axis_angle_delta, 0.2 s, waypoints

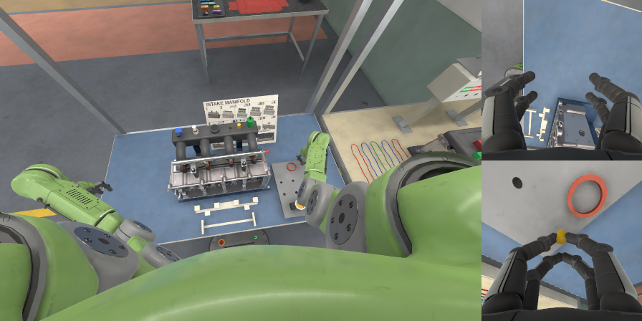R 494 -446 45, 12 -13 -98, 71 70 -1, 7, tips 18 -12 146, 18 11 145, -18 5 145, -18 -4 145. L 336 516 237, 0 0 -100, 98 18 0, 84, tips 18 50 146, 18 -50 147, -18 -50 147, -18 50 147. Base. Camera 96 -9 936, 45 -6 -89, -14 -99 0

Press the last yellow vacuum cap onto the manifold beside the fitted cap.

right position: 1.5 5.9 8.6; rotation: 0.15 0.98 0.11 0.1; gripper: 0.0; thumb: 0.0 2.6 -1.4; index: 0.0 -3.6 -2.3; middle: 0.0 -3.3 -2.3; ring: 0.0 3.3 -2.4
left position: 0.0 0.1 0.0; gripper: 8.4; thumb: 0.0 0.0 0.0; index: 0.0 0.0 0.0; middle: 0.0 0.0 0.0; ring: 0.0 0.0 0.0
base: 0.0 0.0 0.0
